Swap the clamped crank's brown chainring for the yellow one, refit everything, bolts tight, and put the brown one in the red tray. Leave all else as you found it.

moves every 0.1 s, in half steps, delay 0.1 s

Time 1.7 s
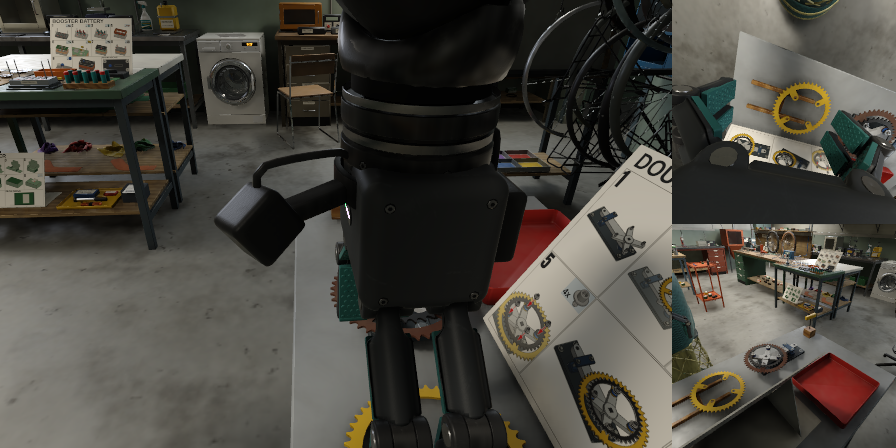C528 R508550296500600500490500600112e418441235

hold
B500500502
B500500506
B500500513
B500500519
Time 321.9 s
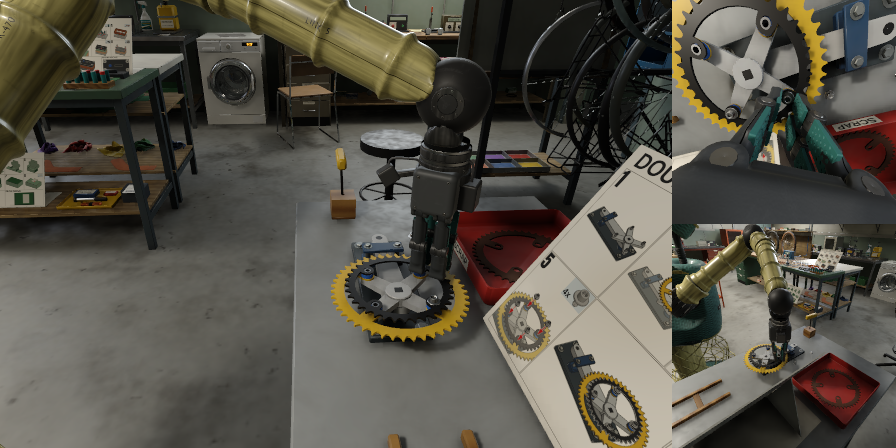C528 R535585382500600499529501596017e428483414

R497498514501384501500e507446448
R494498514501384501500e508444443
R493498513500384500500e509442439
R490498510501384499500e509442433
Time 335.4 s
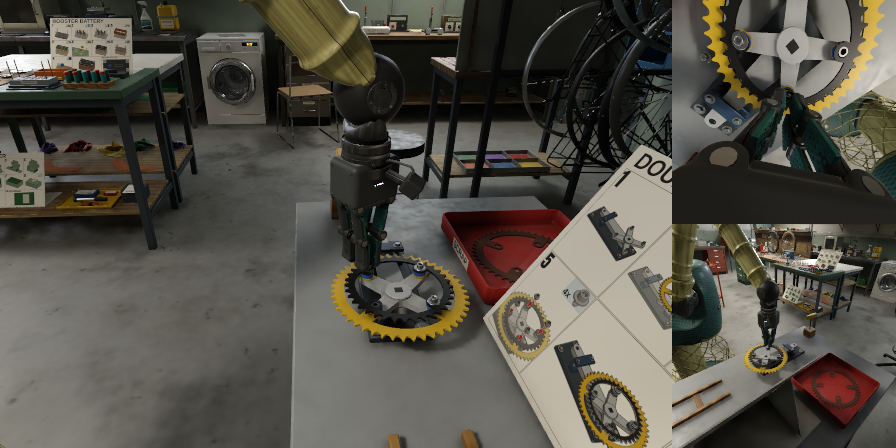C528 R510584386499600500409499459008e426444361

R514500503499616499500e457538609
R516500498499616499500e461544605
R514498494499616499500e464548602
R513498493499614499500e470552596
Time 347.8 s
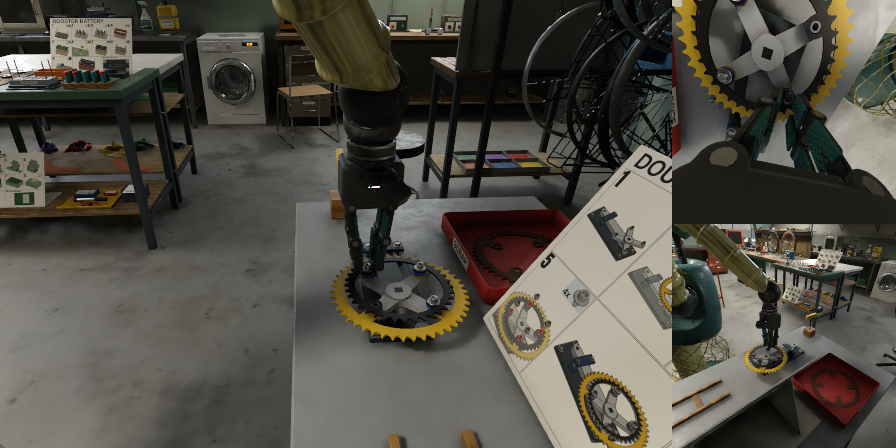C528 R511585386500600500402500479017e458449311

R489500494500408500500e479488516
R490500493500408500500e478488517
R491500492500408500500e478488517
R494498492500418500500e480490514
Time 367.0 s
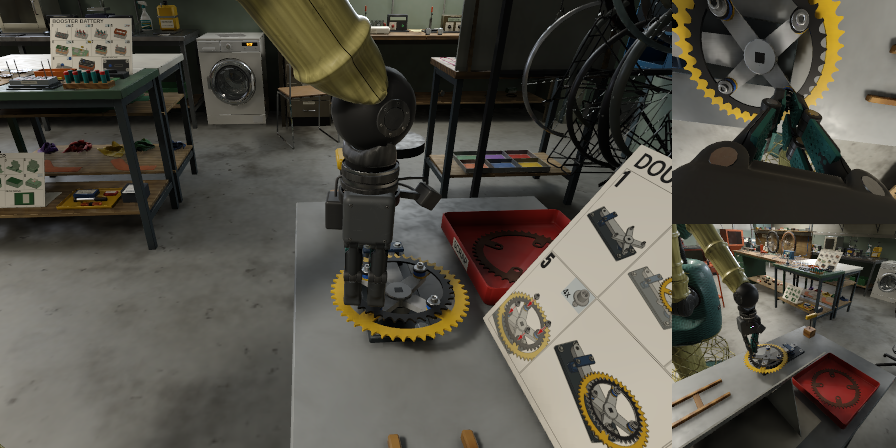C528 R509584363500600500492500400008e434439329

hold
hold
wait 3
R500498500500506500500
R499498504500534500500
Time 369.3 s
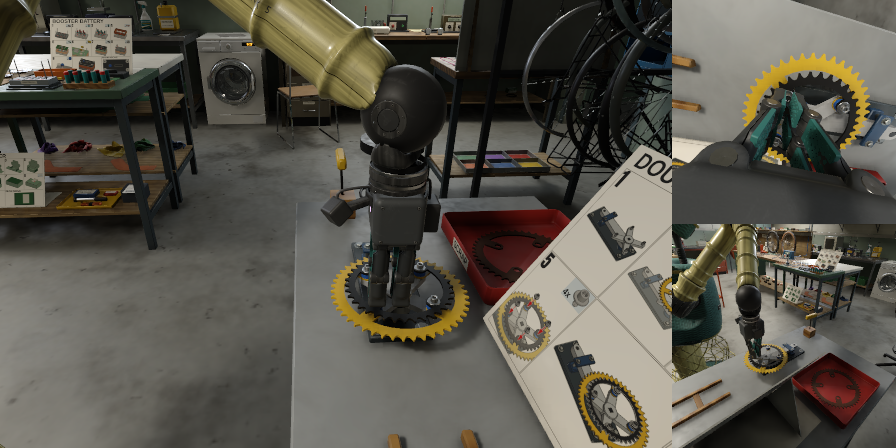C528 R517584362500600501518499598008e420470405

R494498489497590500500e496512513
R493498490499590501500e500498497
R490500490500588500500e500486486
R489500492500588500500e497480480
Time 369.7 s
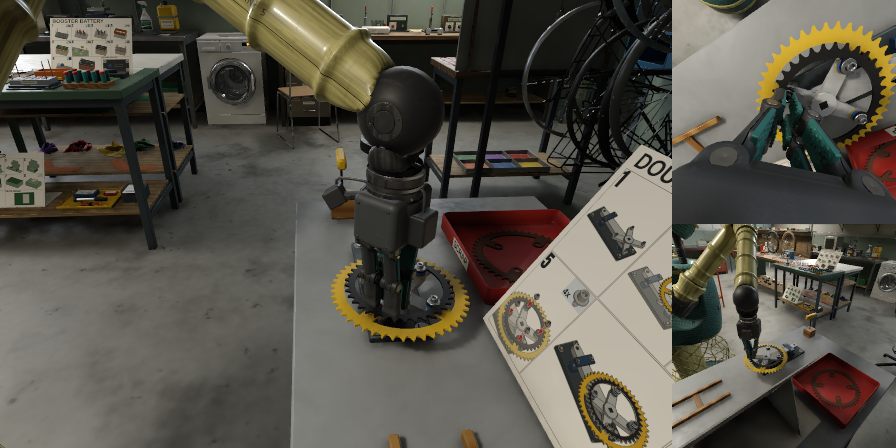C528 R516584360500600500576499565008e419470405

R489500494499590501500e497480480
R487500496500590503500e495474470
R489500497500588500500e494474469
R487500499500588500500e493482479
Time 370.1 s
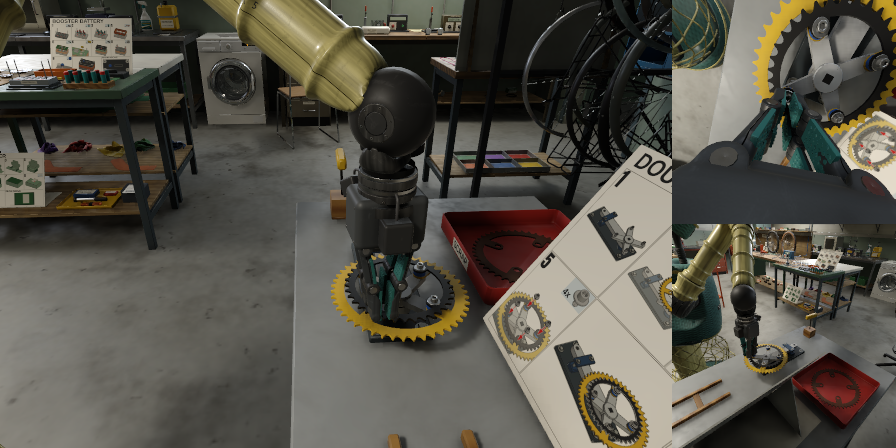C528 R513584359501600500600499503008e418465400

R487500502501588501500e494478475
R489500503501586501500e496478476
R490500504501586501500e494478475
R492500509499586501500e494482480
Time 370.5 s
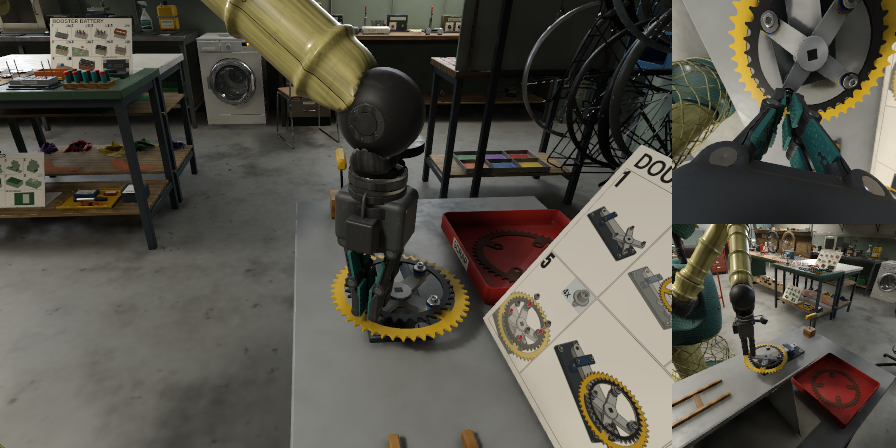C528 R511584360500600500580500441008e416461395

R492500509500582500500e493490490
R494500509501574501500e494494494
R496500507501560501500e497496494
R497500503500532500500e497496494
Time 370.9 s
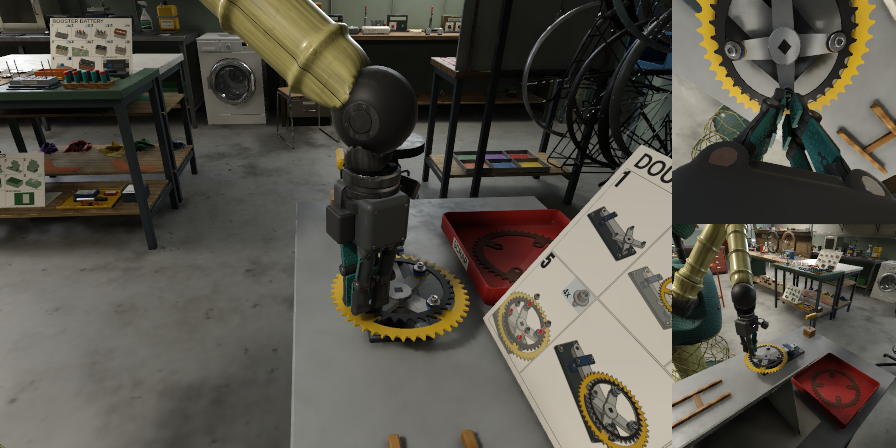C528 R510584361500600500537500407008e415460393

R499500501500510500500
hold
hold
R501500496500464500509
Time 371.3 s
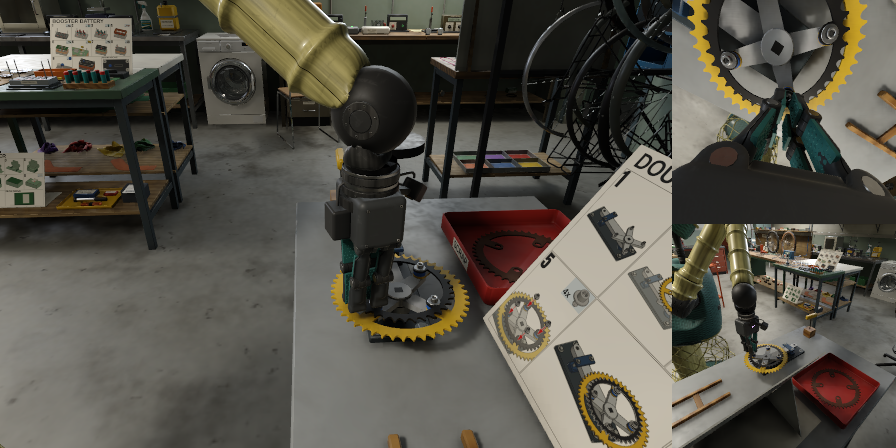C528 R510584361500600500533500406008e415459393

R506502491500428500500
R508502489500404500500
R511500491500390500500
R511498494500384500500
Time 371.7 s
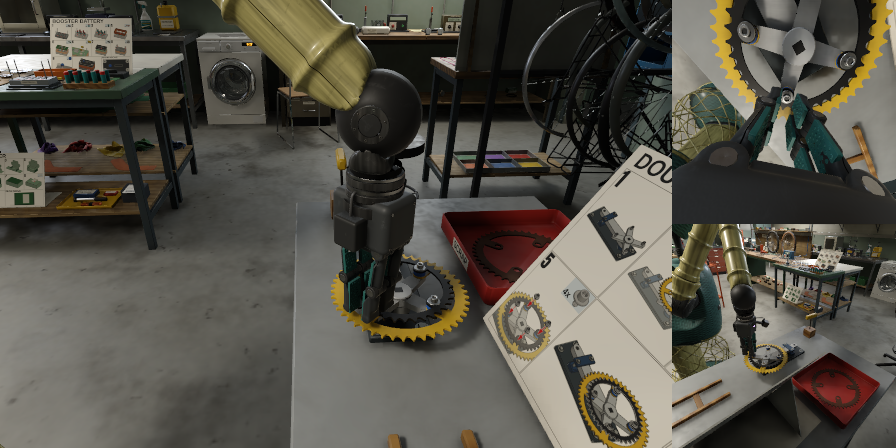C528 R511585359500600500585500447017e420450376

R513498496500384500500e541456381
R514498500500384500500e544464381
R514498503501384501500e543474388
R513498507500384500500e544482392
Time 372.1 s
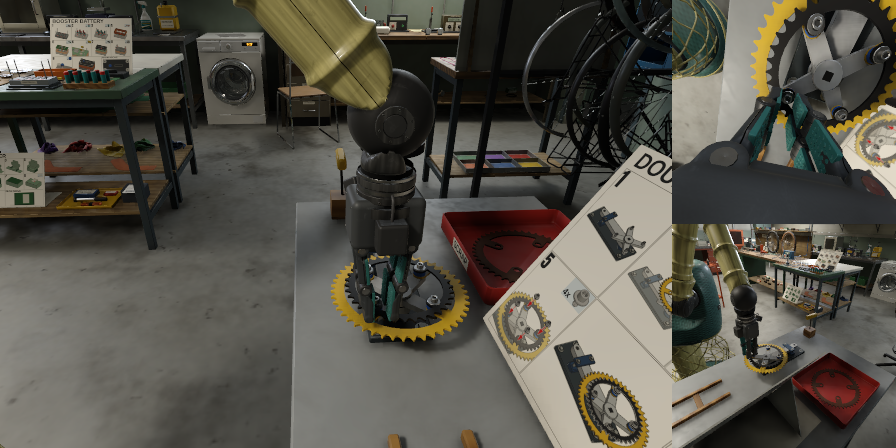C528 R514584359500600500595500533017e429442351

R511500508501386499500e544490395
R510500510500386500500e544496398
R507500513500386500500e546502399
R504498516500386500500e540506413
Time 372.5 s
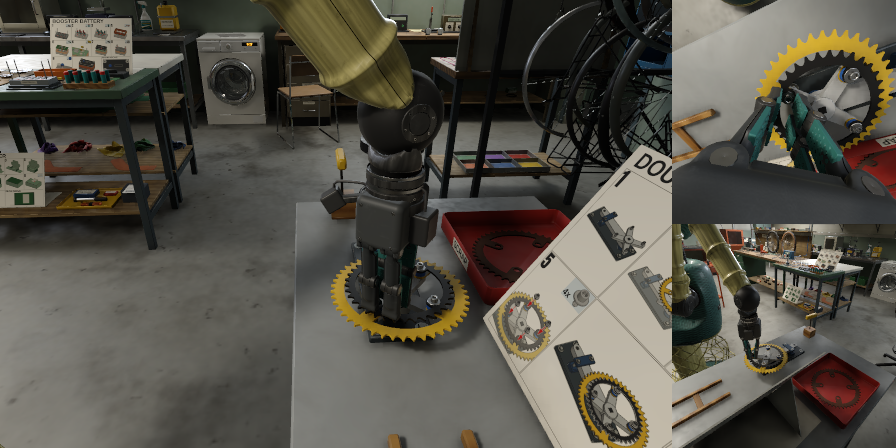C528 R517585361500600500535500594017e439441328

R500498514500388500500e525506449
R497498514500392500500e511504483
R494498514500394500500e504502499
R493500513500396500500e500500503
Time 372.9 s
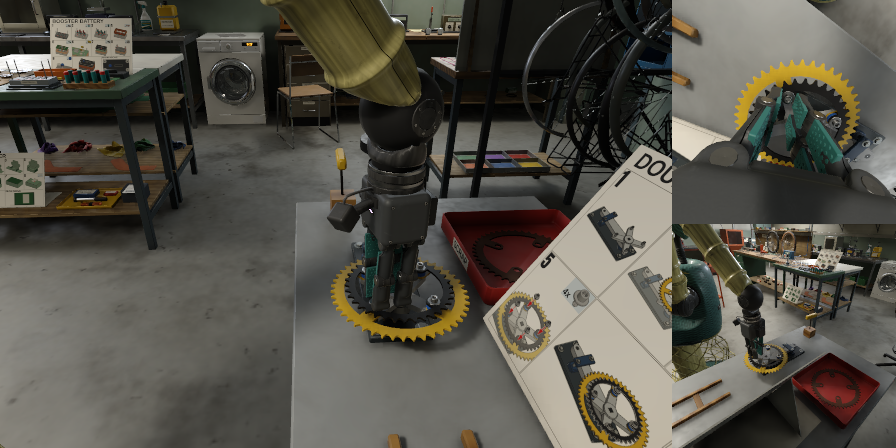C528 R517584364500600500454500589017e443442321

R490500510500396500500e497500503
R489500509500396500500e493498504
R486500506500398500500e492496506
R486500503500398500500e490496507
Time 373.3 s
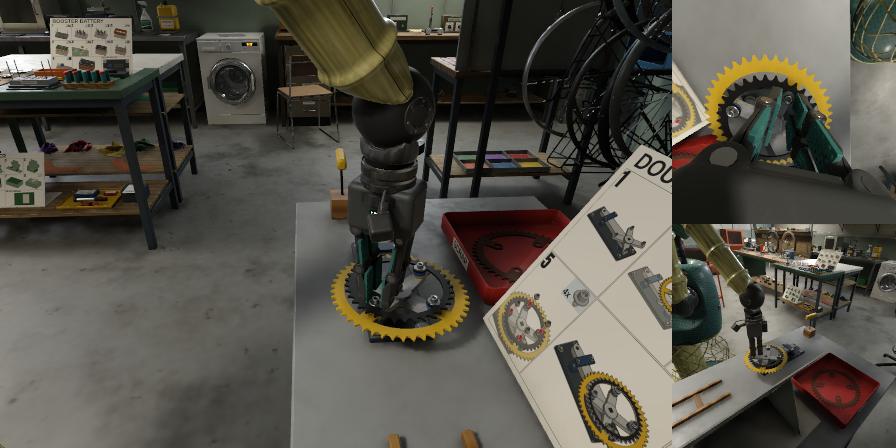C528 R514584366500600500405500530017e442441322

R487498502500400500500e487496510
R487498499500404500500e487496510
R487500496500406500500e487496510
R489500494500406500500e486496511
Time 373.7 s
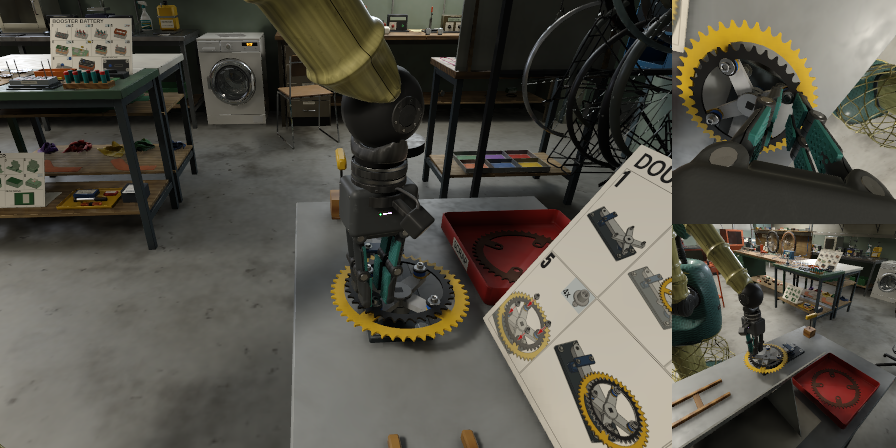C528 R512584366500600500406500466017e439441324

R490500493500406500500e485496510
R491498492500406500500e486496509
R493498490500408500500e489496509
R494500492500418500500e492498506
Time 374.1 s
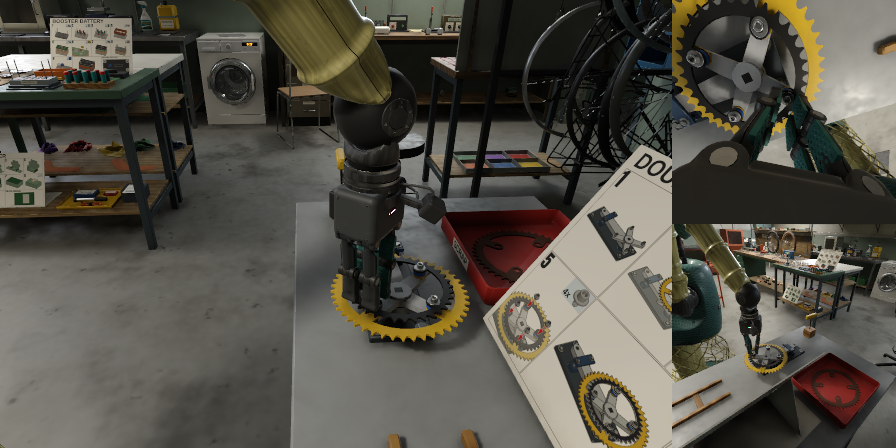C528 R510584364500600500459500409017e436439326

R496500493500430500500e493500504
R499500496500456500500e497500503
R500500497500484500500
hold
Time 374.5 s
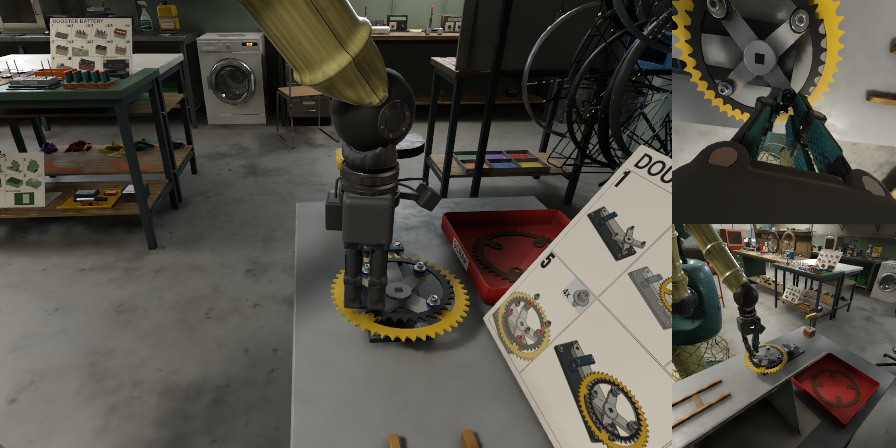C528 R510584363500600500492500400017e435439327

hold
R500498506500534500490
R502498510500572500500e472500577
R503500514500596500500e466506604
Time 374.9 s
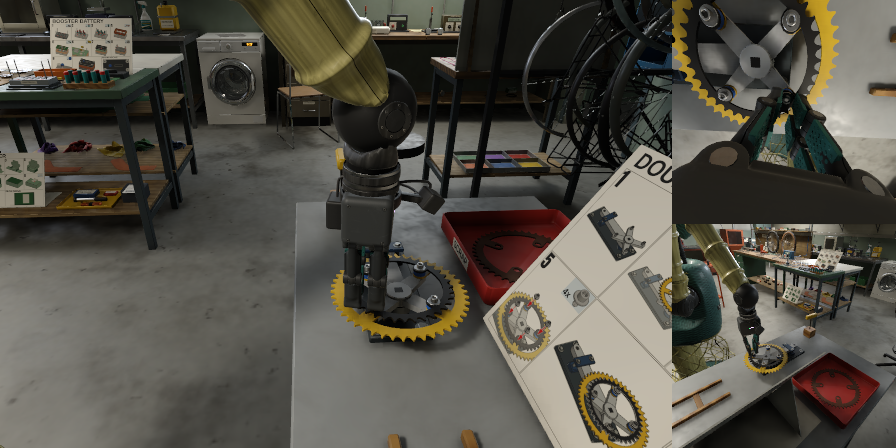C528 R510584363500600501474501403010e434439329

R504500513500610500500
R509500511500614500500
R511500508499616501500e469528620
R514500506497616500500e470538625
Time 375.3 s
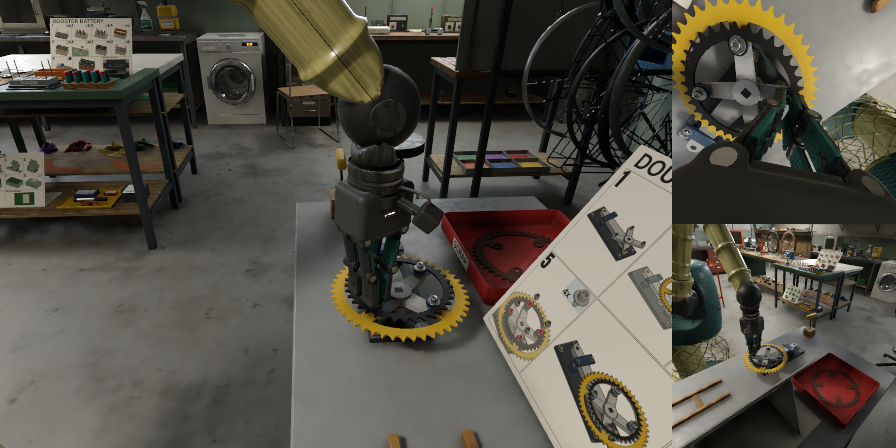C528 R512584366499600501407500463008e426443358

R514500503499616499500e473544619
R514500497499616499500e478548613
R514500494499616499500e483554606
R513500493499616499500e485560601
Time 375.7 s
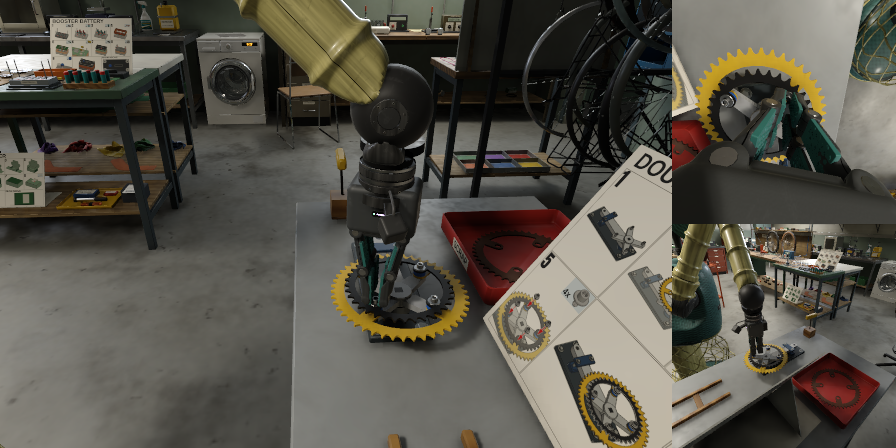C528 R515584366499600501408499539008e422450376

R510500490499616499500e490562596
R508500489497616500500e492564591
R506500486497614500500e495566582
R503500486497604500500e495562571
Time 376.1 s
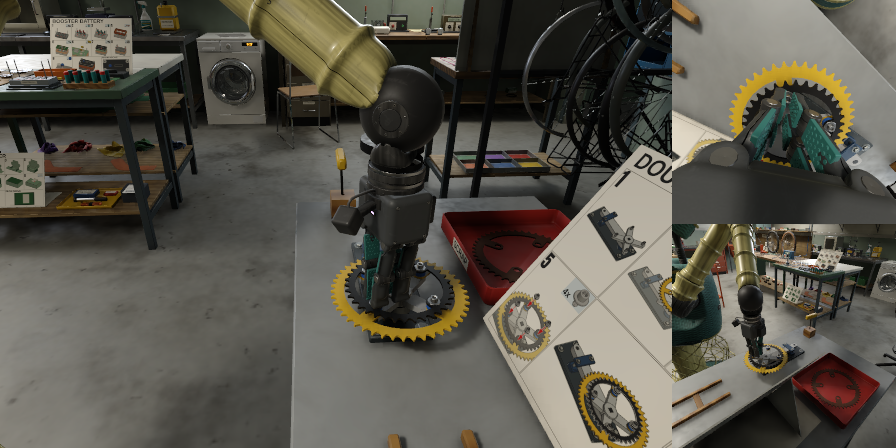C528 R517584363500600501483499598008e420467401

R500500489497594500500e498542545
R497500489499590499500e497518520
R496500490499588499500e499498499
R494500489497588500500e499496496
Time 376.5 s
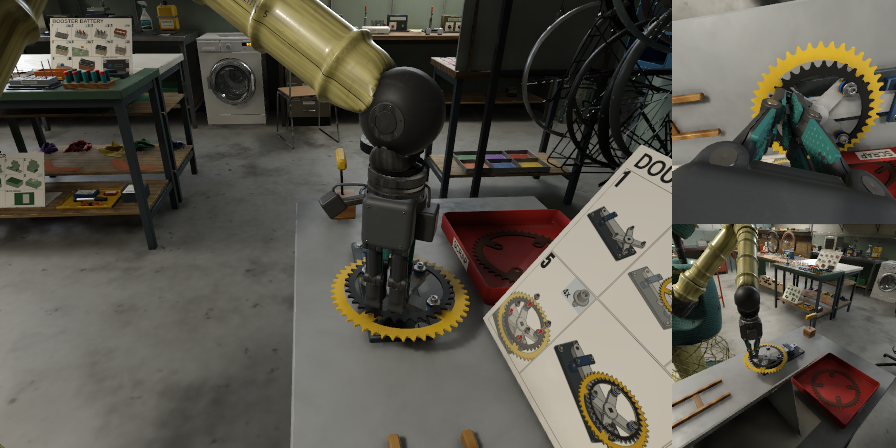C528 R516584361500600501550499587008e419471406

R493500490499590501500e497492492
R490500493500590500500e496484484
R489500494500588500500e496480482
R489500497500588500500e496474473
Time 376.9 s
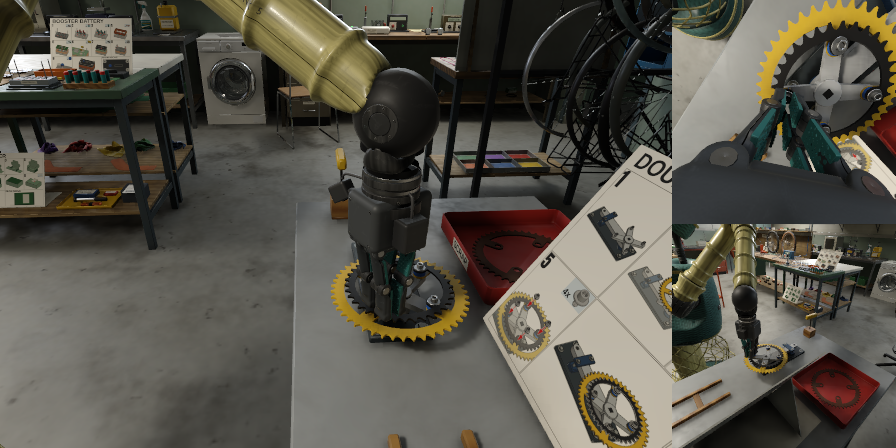C528 R515584359500600500590500543008e419470404

R489500497500590500500e494472469
R489500500500588500500e494480477
R490500502501588501500e496478476
R489500503501586501500e497478475
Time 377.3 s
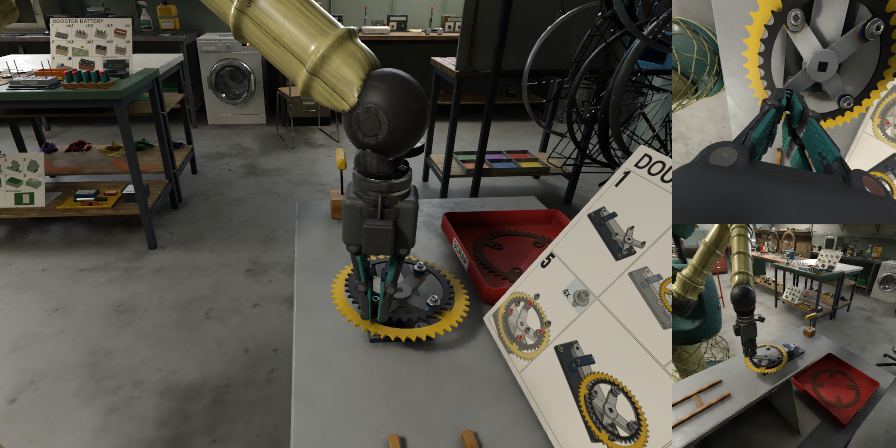C528 R512584359501600500595499470008e417464398

R490500504501586501500e494484480
R492500506500586500500e494484480
R493500507500584500500e494488486
R494500509501574501500e498486482
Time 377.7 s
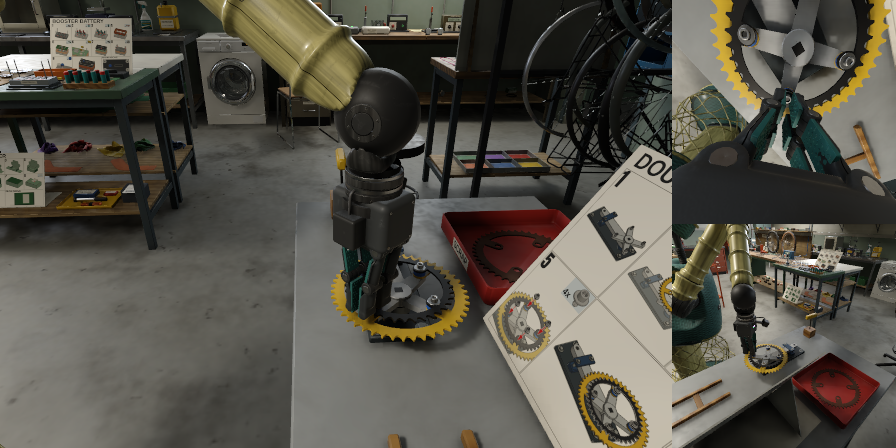C528 R510585361501600500558499418008e415461395

R496500507501560501500e498492490
R497500503500532500500e499500499
hold
hold
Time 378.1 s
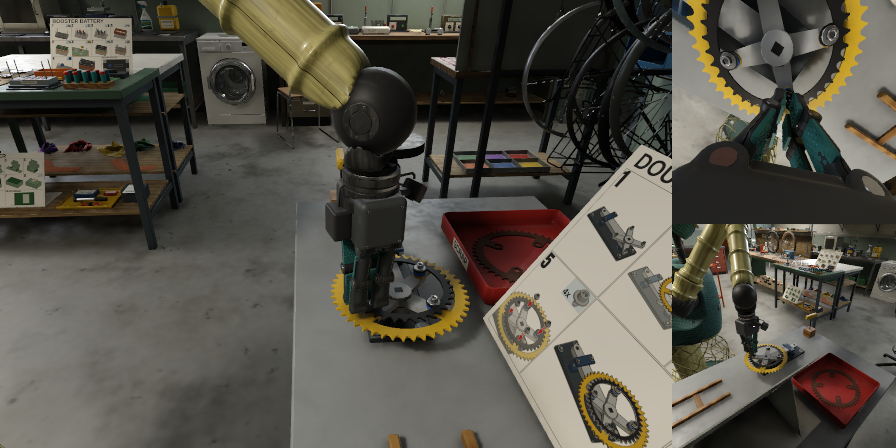C528 R510585361500600500533500406008e415460393

R501500496500466500509
R503500491500430500500
R508500489501404501500
R510500490500390500500
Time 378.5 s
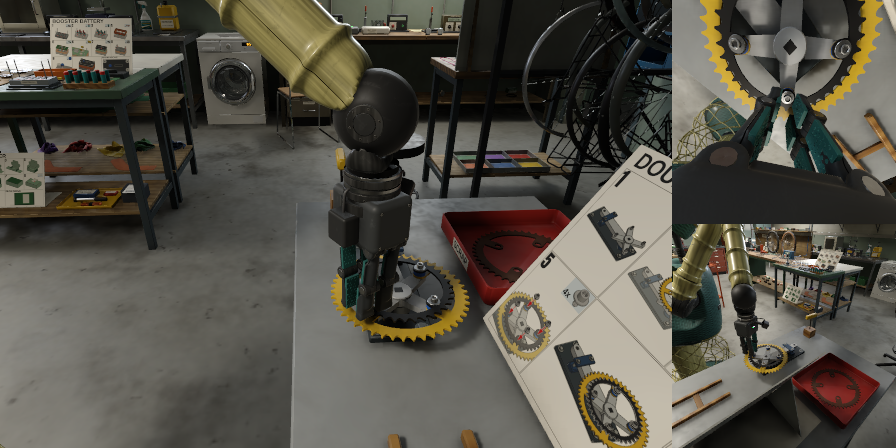C528 R511585360500600500571500430017e419453382

R513498493500386500500
R513498496500384500500
R514498500500384500500e541464384
R514500503500384500500
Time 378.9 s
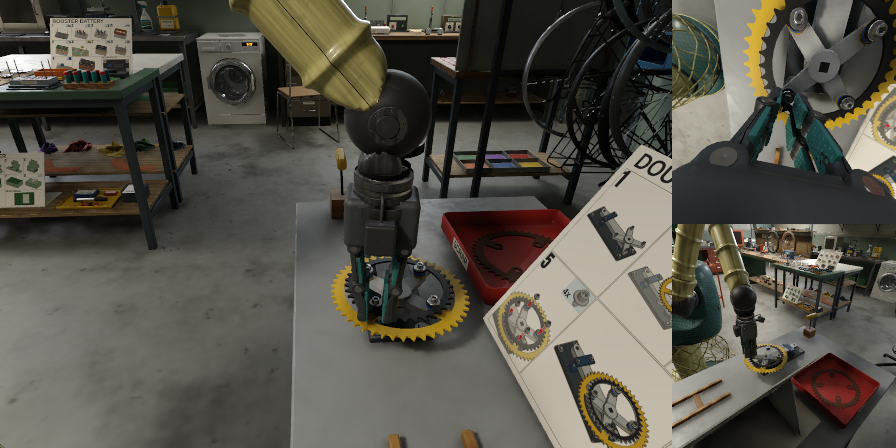C528 R514585359500600500599500511017e427444358

R514500506500384500500
R511498508500384500500
R509498511500386500500
R507500513501386501500
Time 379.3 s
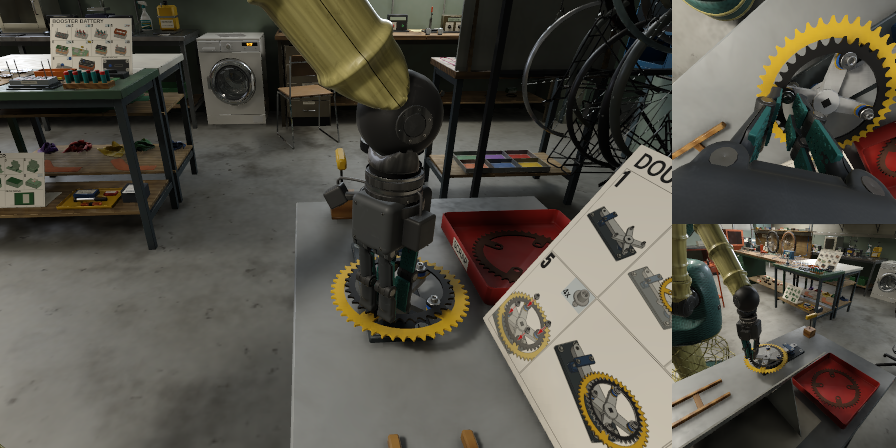C528 R516585361500600499555500584017e436441335

R504500516501386501500
R502500516501390499500e531506435
R497498514501392499500e512502473
R492498514500394500500e504502496
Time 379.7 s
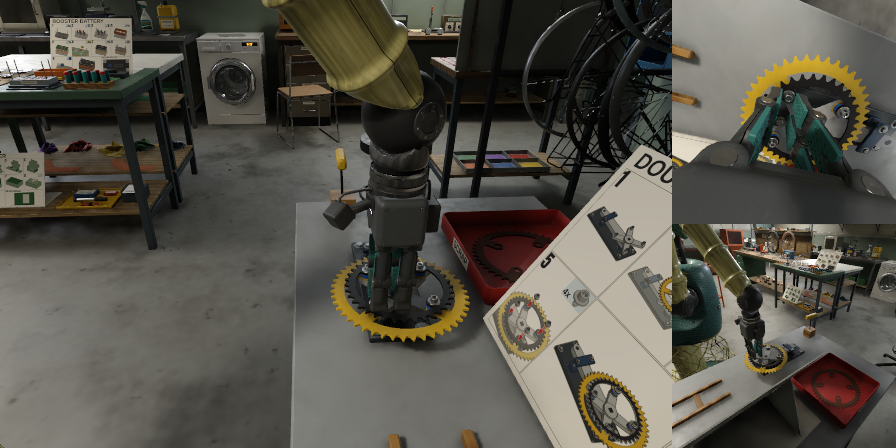C528 R517585364500600500473500596017e443442321

R490500513500396500500e500500503
R492500509500398500500e496500504
R490500507500400500500e493498504
R486498506500400500500e492496506
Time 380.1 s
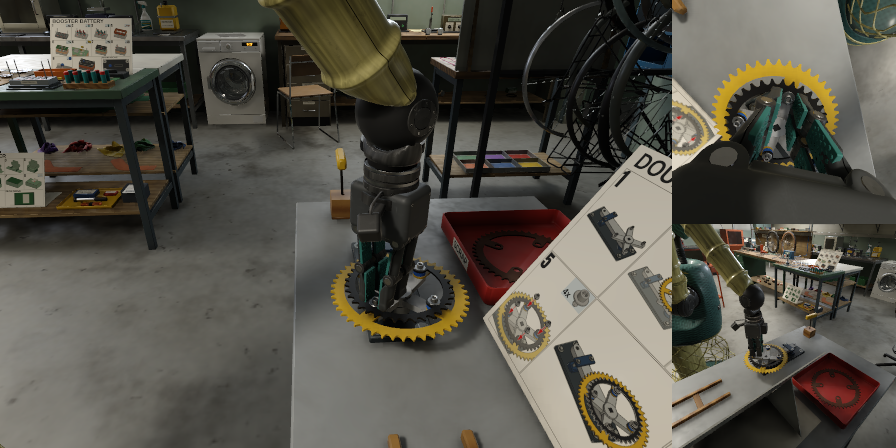C528 R515585366500600500418500557017e443442321

R486498503500400500500e489494509
R487500502500400500500e487496510
R487500499500402500500e487496510
R489500497500404500500e486496509
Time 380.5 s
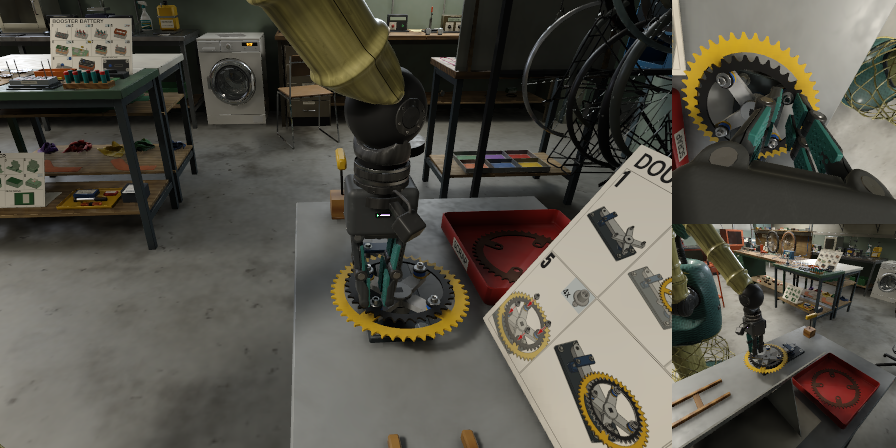C528 R512585366500600500403500476017e440441324

R487498496500404500500e486496509
R489500494500404500500e485496510
R491498492500404500500e487494510
R493500490500406500500e489496509
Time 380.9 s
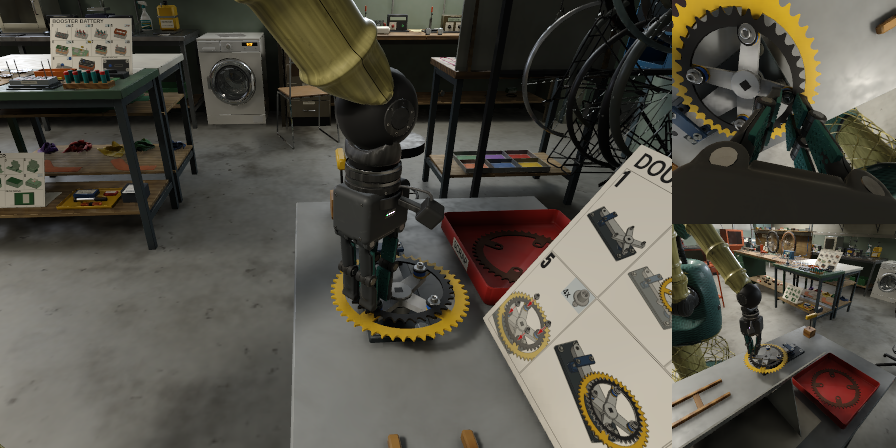C528 R510585365500600500444500417017e437440326

R496500490500418500500e492498506
R497500492500430500500e493498504
R497498494500456500500e494498503
R499500499500484500500
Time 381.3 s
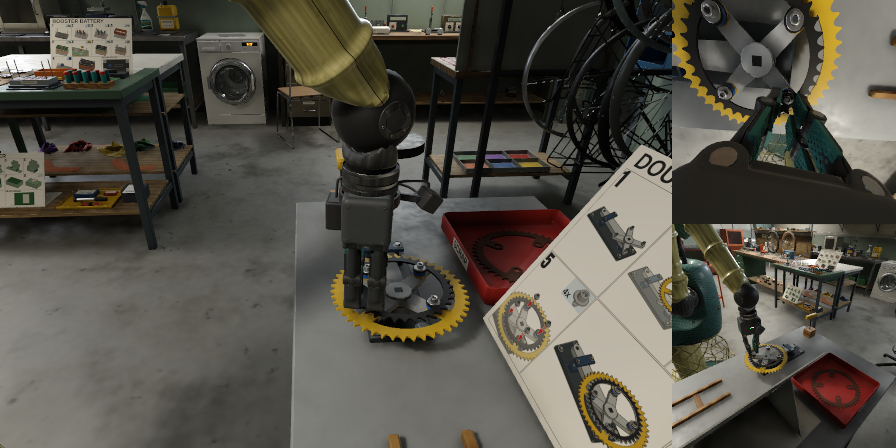C528 R510585363500600500491500400017e435439326

hold
hold
R499498504500534500490
R500498508500572500500e472500574
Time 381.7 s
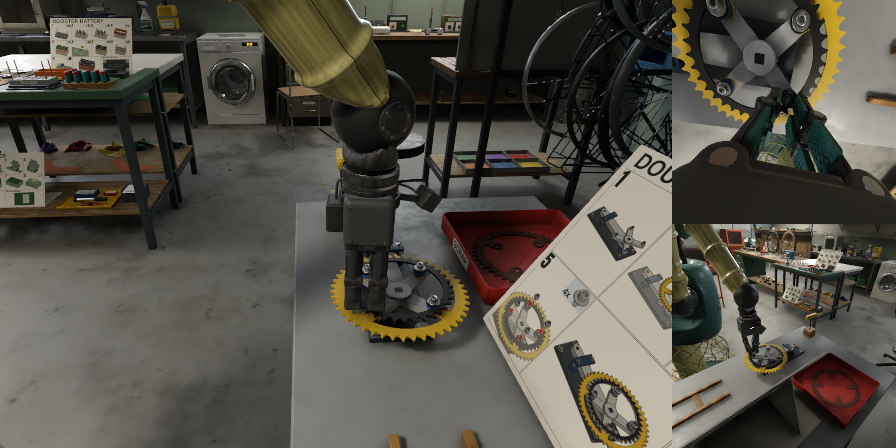C528 R510585363500600500482500402017e434439329

R504498513500596500500
R507498513500610500500e464512613
R510500510500616500500e464520622
R511500508499616499497e467528619
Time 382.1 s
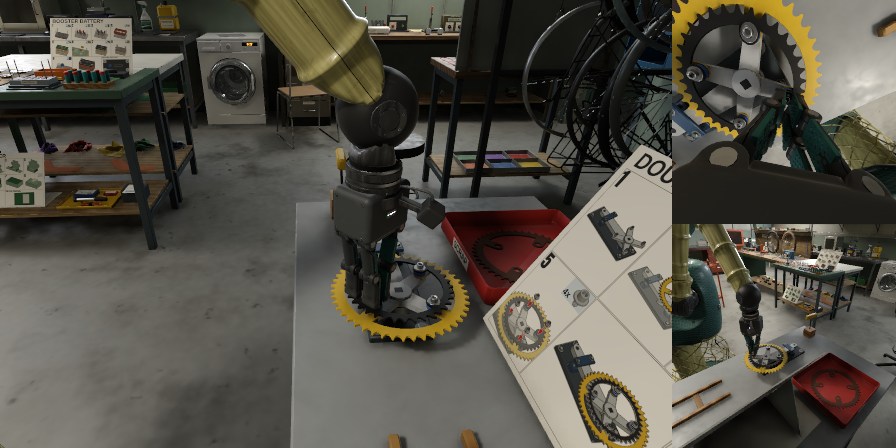C528 R511585366500600501417500444008e427442352

R513500504499616499500e471536618
R516500501499616499500e474544618
R514500497497616500500e478550613
R514500494497616500500e481554608
